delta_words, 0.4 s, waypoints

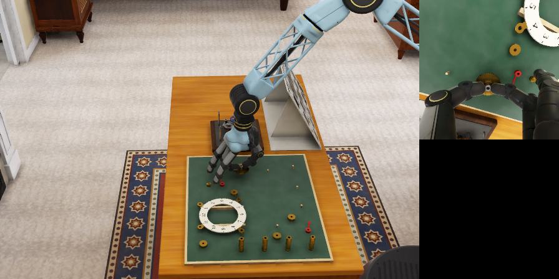R 96 1148 1339, -2 100 -1, -94 -2 -35, 9, tips 0 -19 158, 30 101 174, 0 13 160, -30 100 174. Camera 1205, -1 61 79, 100 1 0

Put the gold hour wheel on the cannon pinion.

R right 2 up 91 away 142 ccw 11 close 9t500503499i500500500m500496498r500500500
